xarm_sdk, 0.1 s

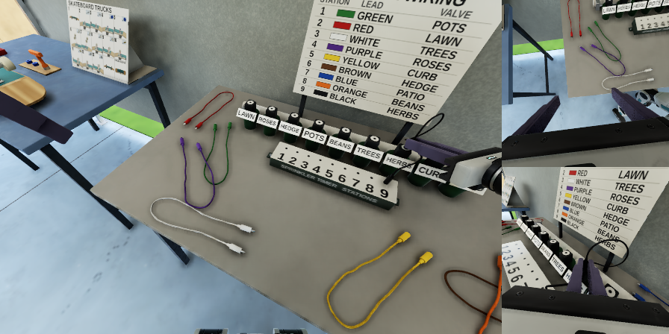R 539 -427 125, 89 23 -39, 25 -97 0, 12. L 428 368 278, 31 -15 -94, -43 -90 0, 128. Base. Head 0 50. Camera 148 0 494, 64 0 -76, 0 -100 0
right.set_servo_cartesian([539.1, -427.0, 124.8, 179.5, -66.8, 14.9])
right.set_gripper_position(79)
left.set_servo_cartesian([427.7, 367.9, 277.9, 179.9, -19.8, -25.7])
left.set_gripper_position(850)
base.move(0.0, 0.0, 0.0)
head.move(0.1, 49.8)

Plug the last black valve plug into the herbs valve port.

right.set_servo_cartesian([539.1, -427.0, 126.7, 180.7, -66.9, 13.7])
right.set_gripper_position(179)
left.set_servo_cartesian([427.3, 368.1, 277.8, 179.9, -19.9, -25.7])
head.move(0.3, 49.8)
